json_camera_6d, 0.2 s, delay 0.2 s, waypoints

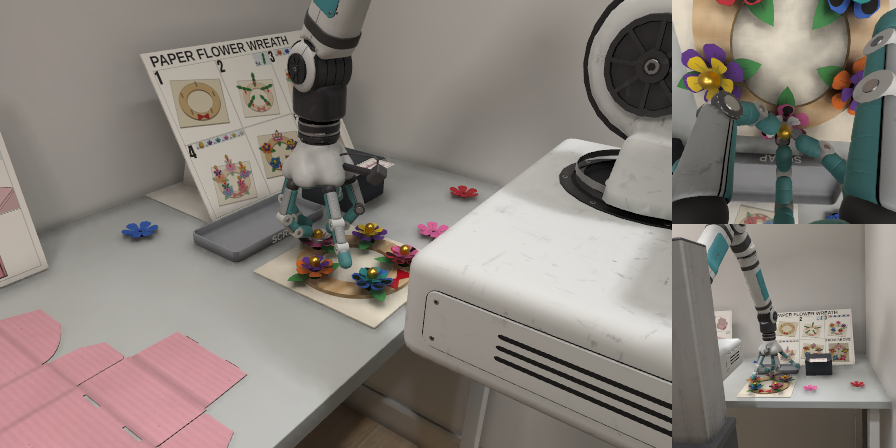R -28 12 879, -2 89 45, -100 0 -6, 24, tips 0 -20 132, 109 -35 133, 12 16 133, -12 16 133, -111 -36 131. Base. Camera 442, 3 -89 -45
{"arm": {"position": [-0.028, 0.012, 0.879], "rotation": [0.050, 0.448, -0.893, -0.998, 0.000, -0.056], "gripper": 0.024, "thumb": [0.000, -0.020, 0.132], "index": [0.109, -0.035, 0.133], "middle": [0.012, 0.016, 0.133], "ring": [-0.012, 0.016, 0.133], "little": [-0.111, -0.036, 0.131]}, "base": [0.000, 0.000, 0.000]}

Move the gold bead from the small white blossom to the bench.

{"arm": {"position": [-0.028, 0.015, 0.880], "rotation": [0.049, 0.449, -0.892, -0.998, -0.001, -0.056], "gripper": 0.021, "thumb": [0.000, -0.018, 0.132], "index": [0.113, -0.037, 0.129], "middle": [0.010, 0.014, 0.133], "ring": [-0.011, 0.014, 0.133], "little": [-0.112, -0.037, 0.130]}, "base": [0.000, 0.000, -0.001]}
